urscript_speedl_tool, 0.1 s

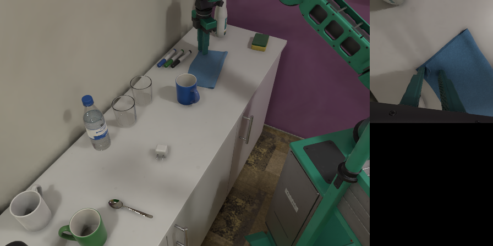R 66 832 1212, 0 100 0, 47 0 -89, 30. Camera 850, -1 74 68, 100 2 0

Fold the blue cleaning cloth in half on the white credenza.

speedl(in_tool([-0.002, -0.044, -0.001, 0.00, 0.00, 0.00]), a=5)
rq_move(224)
